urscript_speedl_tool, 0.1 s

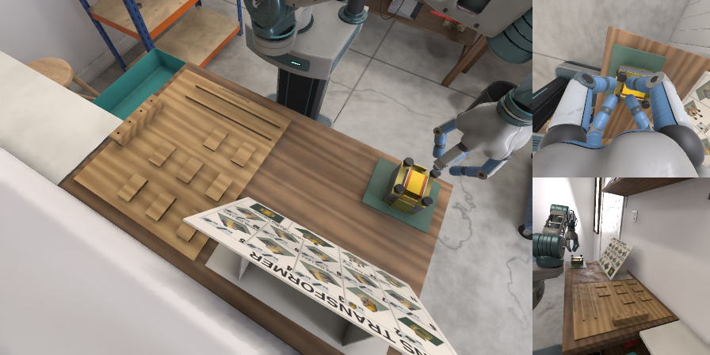R 400 478 264, 0 100 0, -87 0 -49, 26, tips 0 -23 157, 23 0 158, 0 23 157, -23 0 157. Base. Camera 617, 1 91 42, 100 -1 0

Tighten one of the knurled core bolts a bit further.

speedl(in_tool([-0.022, 0.011, 0.003, 0.00, 0.00, -1.70]), a=5)
rq_move(213)
set_thumb([0.000, 0.000, 0.000])
set_index([0.000, 0.000, 0.000])
set_middle([0.000, 0.000, 0.000])
set_ring([0.000, 0.000, 0.000])
set_base([0.000, 0.000, 0.00])
